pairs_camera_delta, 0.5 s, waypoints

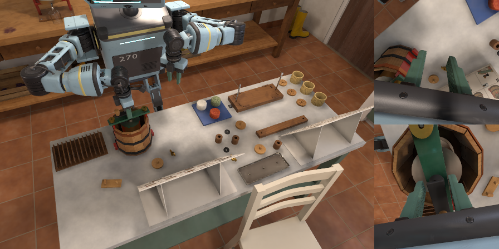R -270 -53 1160, -3 63 78, 47 69 -55, 38. L -60 -210 1189, -3 63 78, 90 34 -25, 33. Base. Camera 1094, 3 -63 -78

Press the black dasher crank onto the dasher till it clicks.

R: position x=-7 y=-20 z=-71 | L: position x=+0 y=+0 z=+0 grip=+1 | base forward=+0 left=+0 turn_left=+0.0
